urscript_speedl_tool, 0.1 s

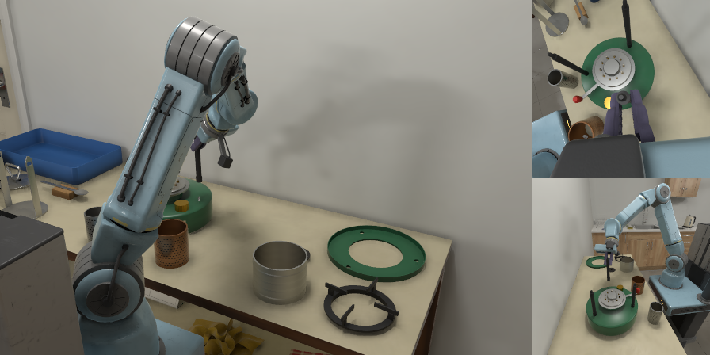R -166 446 1186, -52 71 47, 67 0 74, 12. Camera 668, 0 41 91, 100 -1 0

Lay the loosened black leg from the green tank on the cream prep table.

speedl(in_tool([-0.083, 0.056, -0.115, -0.30, -0.72, 0.42]), a=5)
rq_move(255)
